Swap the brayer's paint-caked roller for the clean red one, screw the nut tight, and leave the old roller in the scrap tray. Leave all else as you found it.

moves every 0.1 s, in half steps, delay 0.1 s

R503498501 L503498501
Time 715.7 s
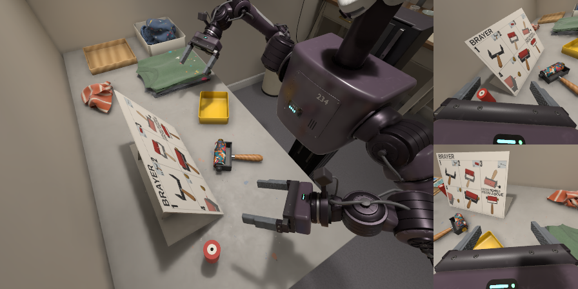C554 R481615427449556435422502563110e576616493 L525616296413541528543534584110e645629263

R503500501 L502500499
Re505494497 Le503500505
Re509488495 Le504498512
R502500499e513482495 L503500501e506496517
Re517476494 Le510494520
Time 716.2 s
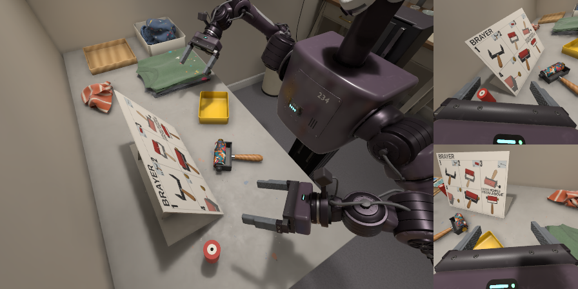C554 R481615427449556435422502562110e578613492 L525616296413541528543534584110e645628265

Re519472493 Le511490521
Re519470493 Le512488523
Re518470491 Le513486525
Re516470492 Le513484525
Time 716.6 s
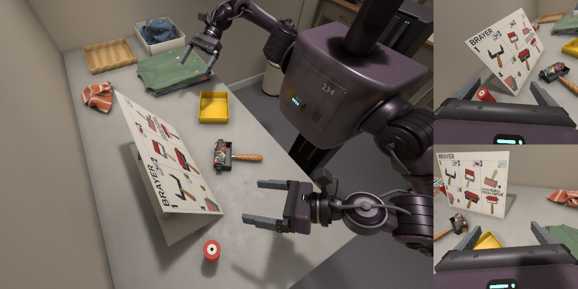C554 R481615427449556435422502562110e581609491 L525616296413541528543534584110e647626269

Re514472493 Le511484521
R503498501e511476495 L503498501e509486518
Re509482495 Le506488512
hold
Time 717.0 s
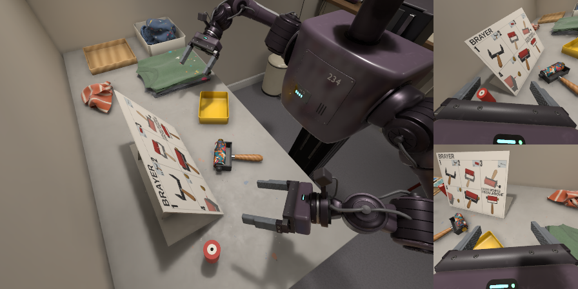C554 R481615427449556435422502562110e584603489 L525616296413541528543534584110e650623274

hold
hold
hold
R503496501 L503496501
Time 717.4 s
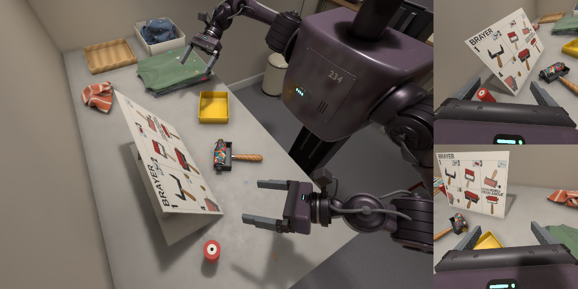C554 R481615427449556435422502563110e585602489 L525616296413541528543534584110e650622275

R503488501e502488499 L503488501e501488502
R503476501e502472499 L503476501e502474504
R503462501e500462500 L503462501e501462502
R503450501e496458502 L502450499e497456495
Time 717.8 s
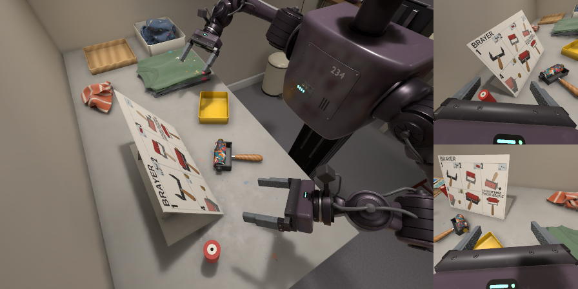C554 R481611427449556435422502562110e585599489 L525612296413541528543534584110e650620275

R500448500e496456502 L500448500e496454493
R502452499e498456501 L501454502e498456496
R503456501e500458500 L503456501e500460500
R503458501e500460500 L503456501e500460500
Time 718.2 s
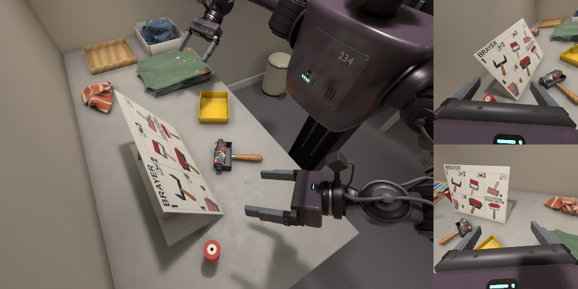C554 R481599427449556435422502563110e584587489 L525600296413541528543534584110e650607274

R503458501e500458500 L503458501e500460500
R503462501e502460499 L503462501e502462504
R503474501e505464497 L503474501e505468511
R503488501 L502488499
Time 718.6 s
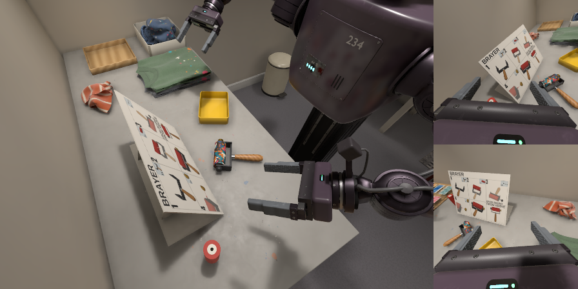C554 R481592427449556435422502562110e585578489 L525592296413541528543534584110e650599275

hold
hold
hold
L503498501
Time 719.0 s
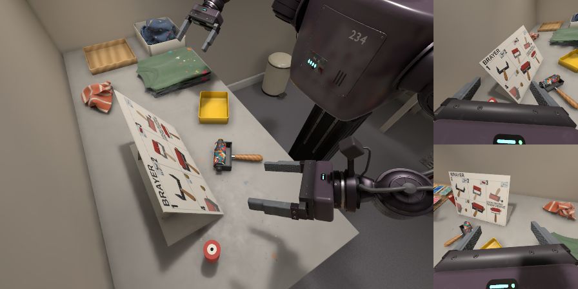C554 R481592427449556435422502563110e585578489 L525592296413541528543534584110e650599275

R502498499499500498460 L502500504500502500472
R504498498495504491460 L498510510498504496500
R506500495490510480460 L494522519494510492500
R510502488479518463460 L489540532490520485500
R512504483472524449460e471498510 L485558546487528479500
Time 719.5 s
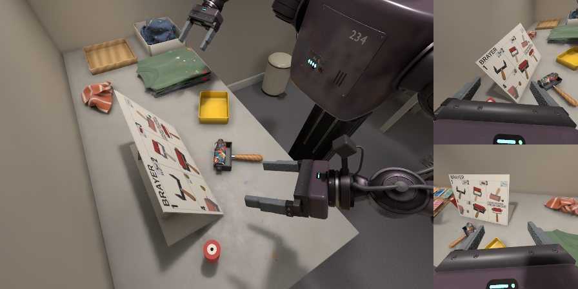C554 R482592426452558434426514566082e582577490 L524596299417546532550534580102e647594269

R512506480468528440460e467500510 L483570551486530478500e427488458
R516506478466532437466e469500509 L482574554486534476500e402518475
R519504475467534429500e468500507 L481574561487538475500e388520483
R522504469467536427500e466500508 L482578563486540473500e385502482
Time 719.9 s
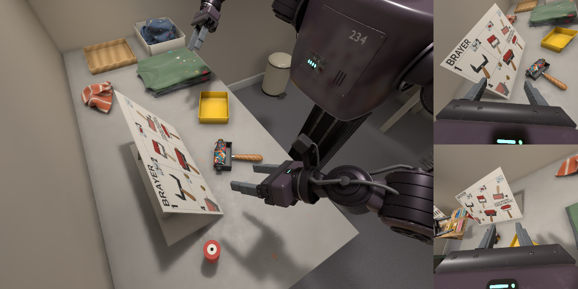C554 R484593422462560430454554571036e577577492 L520610309433561543570532564082e633594263

R525508465470536423500e468500507 L483582564486544473500e382490484
R528510461474536421500 L483580564489546474500e379482492
R528508457478538421500e470478511 L483578564492546475500e378476503
R530508453482538420500e470474511 L484578562495544476500e377472513
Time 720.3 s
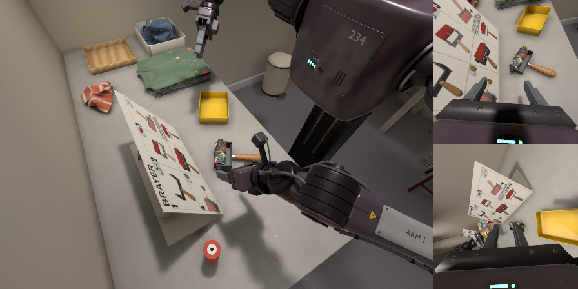C554 R489595414478561424513579560031e570577493 L515628323463576554592520534082e607593260

R534510452485538418500e463488507 L488572556495540478500e384470523
R533510450488538419500e457498504 L489562546496536479500e395468531
R536512446492538417500e454496503 L492546533497528486500e418470528
R536512443496536417500e452494502 L496528522498518492500e446476521
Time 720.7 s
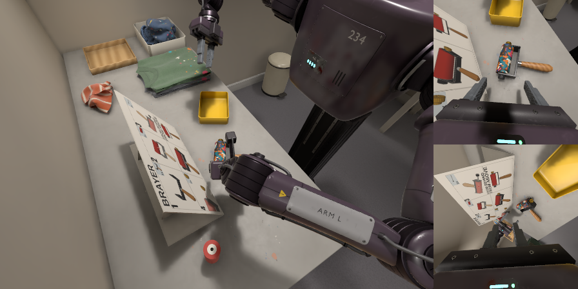C554 R496598402495561421578551535031e561573495 L511645336498582557600502501082e578585266

R539510440499536418500e446492500 L501512511e471484510
R539510440503536418500e445490498 L503504501500502500500
R540512437507536416500e440486497
R539514435509536417500e435480495
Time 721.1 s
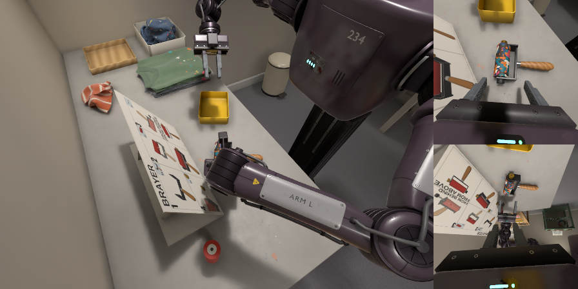C554 R503601389512559420599492509031e549571494 L511648338503582557600500495082e575583267

R539514435515534419500e428472491 L501498502
R541514435517534418500e421468486
R540514433519534419500e421452482
R540514433523532421500e412438473
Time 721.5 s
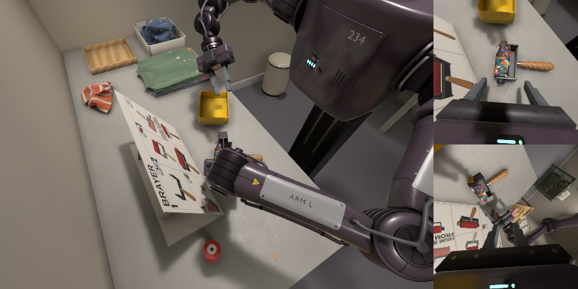C554 R512605374528555422574436481031e533564492 L510648338503582557600500495082e575583267

R539514435524528427500
R534512443522524437500
R526508458517518453500
R518504473510512470500
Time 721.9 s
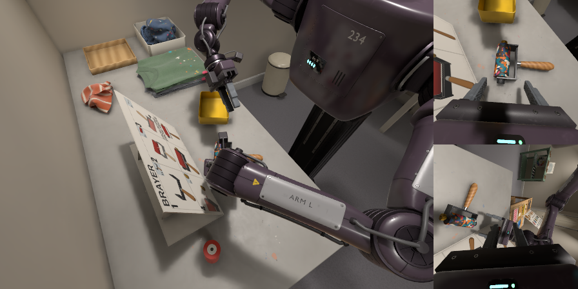C554 R519608361541551425528414457031e517554484 L510648338503582557600500495082e575583267

R511500486504506487500
hold
R502498499500500500500
hold
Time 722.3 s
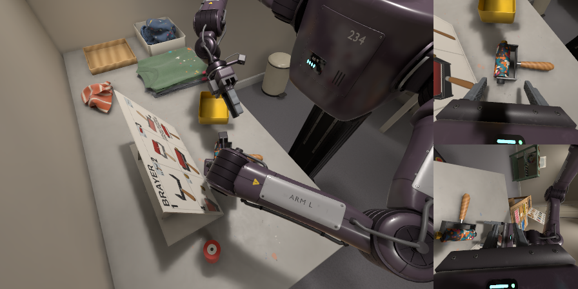C554 R521608358543550425518414453031e515554482 L510648339503582557600500495082e575583267

hold
hold
R504498500
R506496499 L504498500
hold
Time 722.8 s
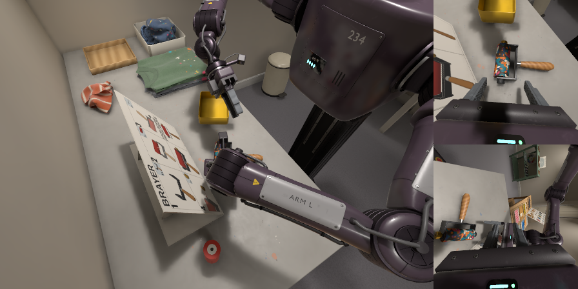C554 R521608358543550425518414453031e515554482 L510648338503582557600500495082e575583267

L504498498
hold
hold
L503504505
L503512510e491496505
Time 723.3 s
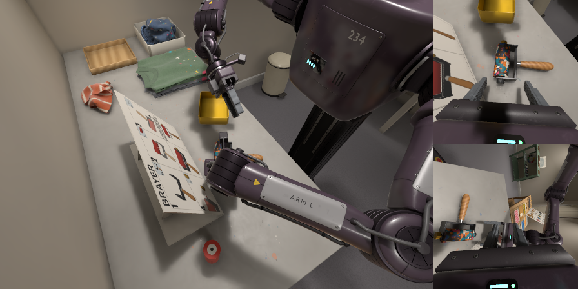C554 R521608358543550425518414453031e515554482 L511648338503582557600500495082e575583267

L502524517e486494507
L503532523502500499500e482494509
L505538527e483498511
L503536523500500500500
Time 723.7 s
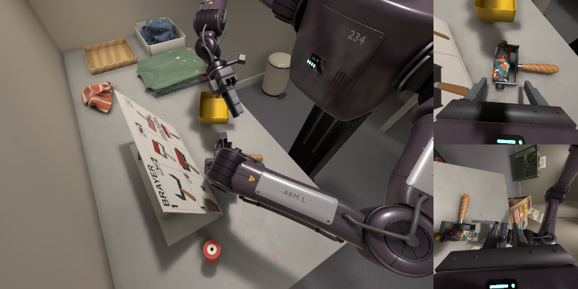C554 R521608358543550425518414453031e515553482 L511654343504582558600499495082e573582268

L504530521
L504524516
L504514512
L504508504
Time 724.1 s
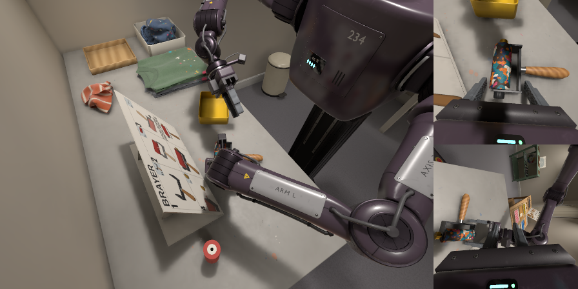C554 R521608358543550425518414453031e515554482 L511661348504582558600499495082e571584272

hold
hold
L503498501500500500460
L503498501500500500460
L502498499500500500460
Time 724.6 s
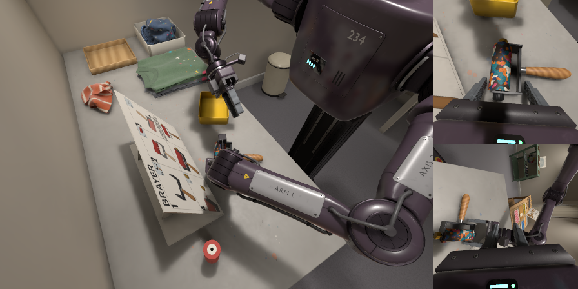C554 R521608358543550425518414453031e515554482 L511662348504582558600499495082e571585272

L502498499
L503498501500500500460
L503498501500500500460
L503498501500500500460
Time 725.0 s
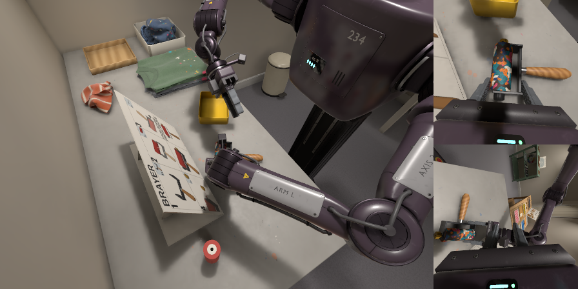C554 R521608358543550425518414453031e515554482 L511661348504582558600499495065e571585272

L502498499500500500460
hold
hold
hold
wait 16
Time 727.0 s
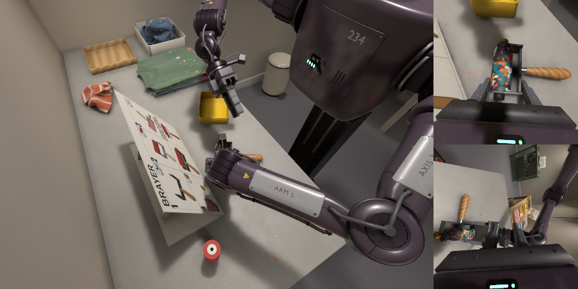C554 R521608358543550425518414453031e515554482 L511661348503582558600499495065e571585272

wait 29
L504492500
L506486499
L508476494504498503500
L518470487506492504500
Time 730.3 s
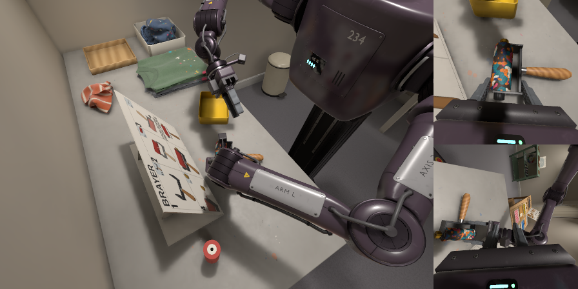C554 R521608358543550425518414453031e515554482 L511660348504582557600499495065e571584271

L530470476511486504500
L541474466516482505500
L551478459519478506500
R504500498 L556482456521476505500
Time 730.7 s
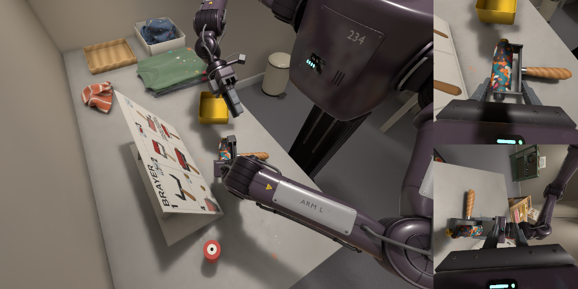C554 R521608358543550425518414453031e515554482 L517655343495578563600503505065e584584263

R505506493 L556482456522476504500
R511514486 L555482454523478506500
R518528473502502499500e464498469 L557484453523478506500
R524540459e449506456 L557484453523478506500
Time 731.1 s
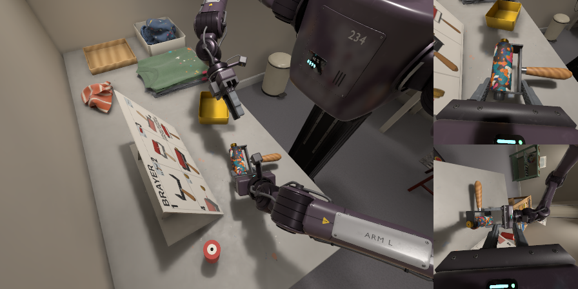C554 R522610356543550425518414453031e510553479 L530651331477565573597505526065e616581254

R530548449501502497500 L557482453525478505500
R533552445501502497500 L554482452525478505500
R531550446501502497500 L551484459522482504500
R529544452 L543486465520486503500
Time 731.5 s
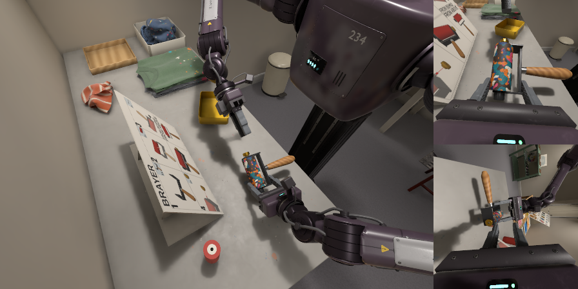C554 R529621344543550425515414452031e498556465 L542647321462550578591502542065e636572254

R523534461500502500500 L532490475514488502500
R519524470e476512456 L520492486509492500500
R512514480e482502464 L509494495
R506508490e490500480 L503496501503500501500
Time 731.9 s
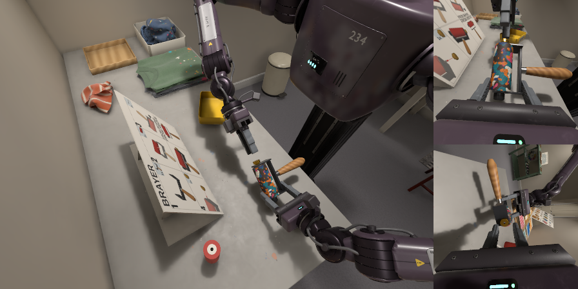C554 R534628336543550425514414451031e492559454 L548645316456543579587499549065e641568255

R503502496e497506495
R503500501e499504498
hold
L503498501
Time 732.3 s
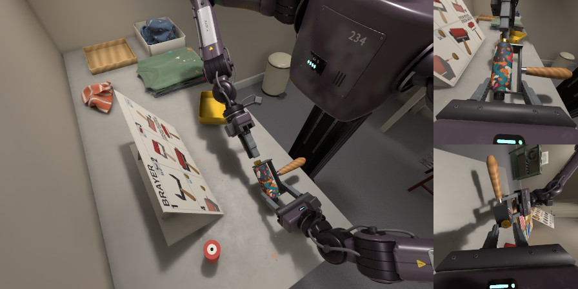C554 R534629334543550424515414451031e492559454 L548645316456542579587499549065e641568255

hold
L501498502
R500500504
hold
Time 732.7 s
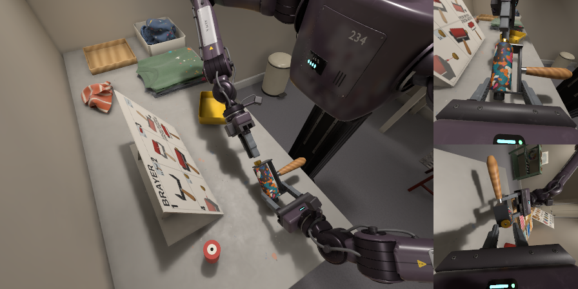C554 R534629335543550425515414451031e492559454 L548646315456542579587499549065e641568255

hold
hold
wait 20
R503500501503504496500
R504502498504506491500
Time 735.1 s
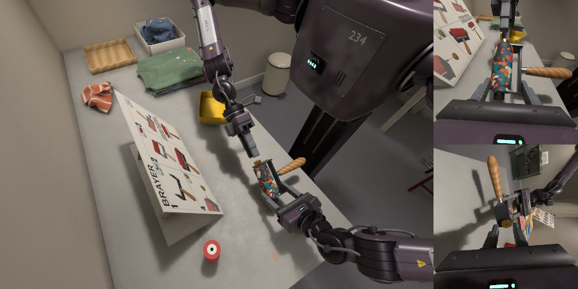C554 R534629335542550424514414451031e492559454 L548646315456542579587499549065e641568255

R508504494508510485500
R508506489511514481500
R510508488509512482500
R512508487505508488500
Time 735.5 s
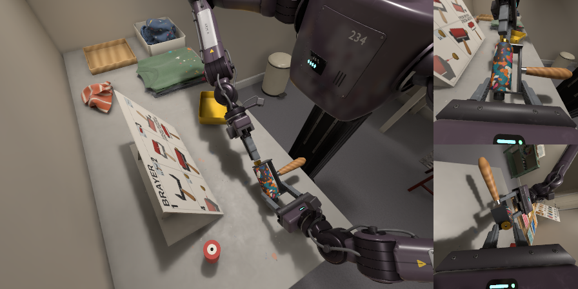C554 R536631332542550424498417444031e491562451 L548646315456542579587499549065e641568255

R508506489
R504504494
hold
hold
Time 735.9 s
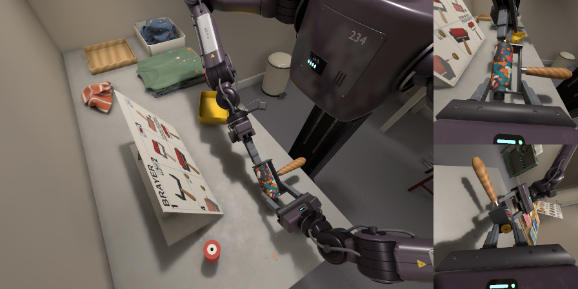C554 R537632330542550424495418443031e490563449 L548646315456542579587499549065e641568255

R502498504500500500470
hold
R501500502
hold
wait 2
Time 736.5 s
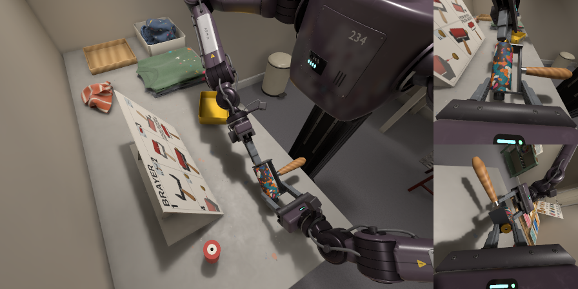C554 R537632330542550424495418443021e490563449 L548646315456542579587499549065e641568255

hold
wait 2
R503498501483480529500
R503498501465460560500
R503498501457450575500
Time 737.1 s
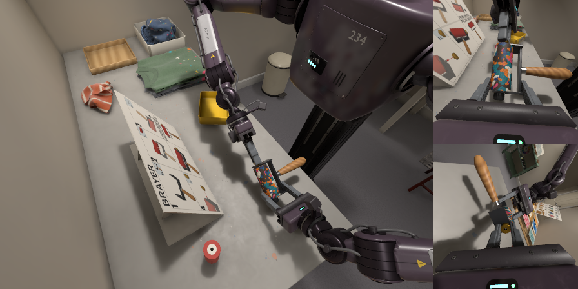C554 R537632330542550424514414451020e490563448 L548646315456542579587499549065e641568255

R504498503454446582500e495486489
R502500504453444584500
R501500502455444583500
R501498502455446583500e499498494
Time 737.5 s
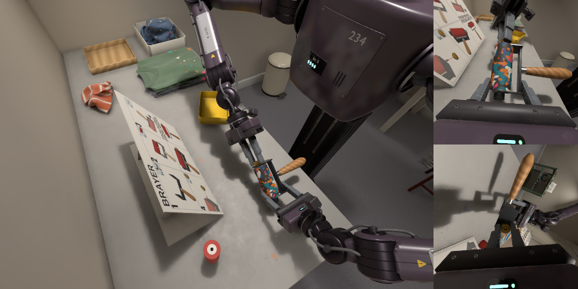C554 R537632330542549424569428492020e489560447 L548646316456542579587499549065e641568255

R504500503453446584500
R502500504453444584500e500502500
R501500502455444583500
R501500502455446583500
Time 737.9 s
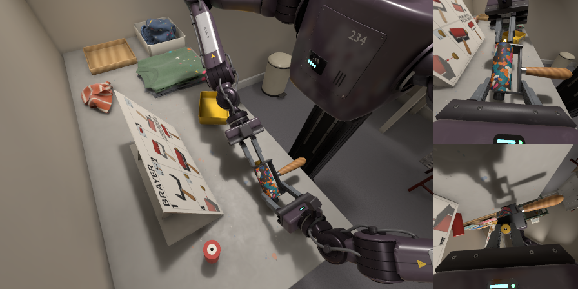C554 R537632330542549424588498548020e489560447 L548646315456542579587499549065e641568255

R501498502453446584500e501504502
R501498502453444584500
R502498504453446584500e501502502
R502498504453446584500
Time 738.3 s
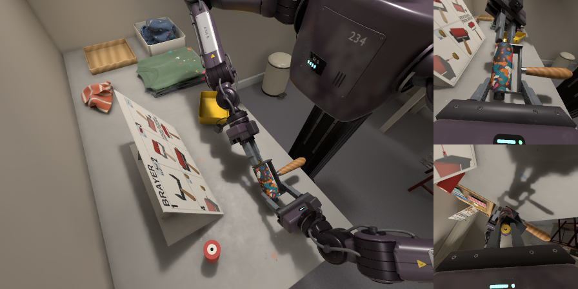C554 R537632330542550424550557565020e489560447 L548646315456542579587499549065e641568255

R501500502455446583500e500504500
R501500502453444584500
R501500502453444584500
R501498502453446584500e499498498
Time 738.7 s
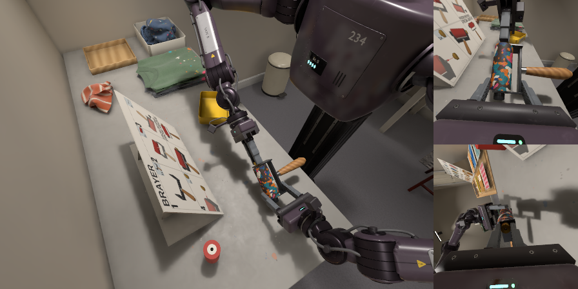C554 R537632330542549424468587539020e489559447 L548646315456542579587499549065e641568255

R501498502455446583500
R501498502455446583500e500502500
R501500502453444584500
R501500502453444584500
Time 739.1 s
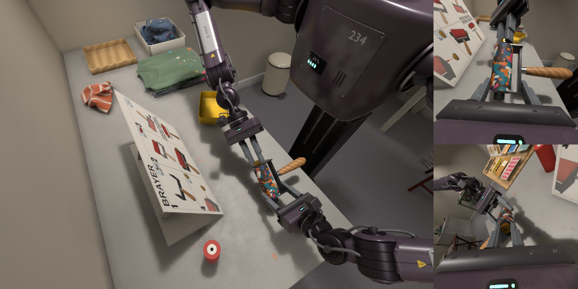C554 R537632330542550424416552487020e489560447 L548645315456542579587499549065e641568255

R501498502453446584500e501504502
R501498502453446584500
R501498502453446584500
R501498502453446584500
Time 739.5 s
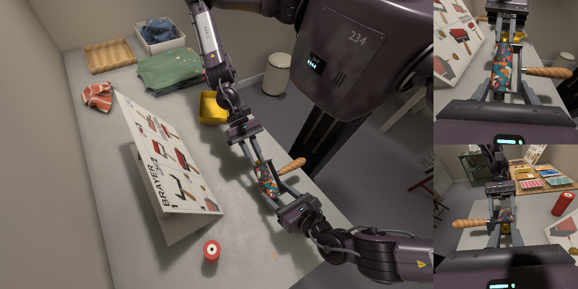C554 R537632330543550424415492447020e489560447 L548645315456542579587499549064e641568255

R501498502455448579500
R501498502467462559500e495484487
R503498501477474539500e491474478
R504498500483480529500e488450450
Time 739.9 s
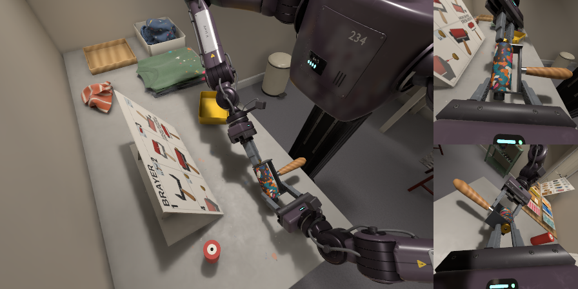C554 R537632330542550424459436435020e488556445 L548645315456542579587499549065e641568255

R503498501488486522514e488428432
R501498502495494512509e494448449
R501500502497498504500
hold
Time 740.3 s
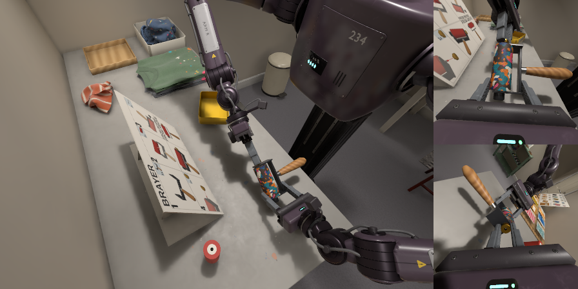C554 R537632330542550424478425438020e486545434 L548646315456542580587499549065e641568255

hold
hold
R501498502
hold
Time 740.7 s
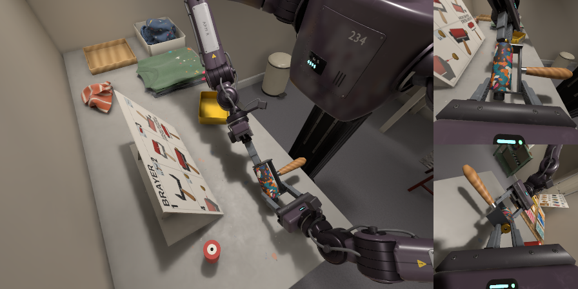C554 R537632331542550424478425438021e486545434 L548645315456542579587499549065e641568255

hold
hold
hold
R503500501516520470500e502534530
R503500501534540438500e507570563
